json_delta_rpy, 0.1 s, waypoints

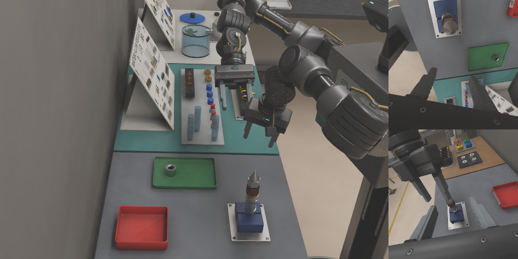R 459 -71 1171, 18 86 -48, 97 -24 -6, 60. L 425 24 1119, 0 -31 -95, 82 -54 18, 60. Camera 949 1050 1900, -26 -79 -56, -96 28 5

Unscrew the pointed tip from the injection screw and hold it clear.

{"right": {"position": {"x": 2.0, "y": 15.0, "z": -56.4}, "rotation": {"roll": -4.4, "pitch": -1.2, "yaw": 8.6}}, "left": {"position": {"x": 16.7, "y": 28.8, "z": -13.6}, "rotation": {"roll": 10.9, "pitch": -0.4, "yaw": -6.1}}}
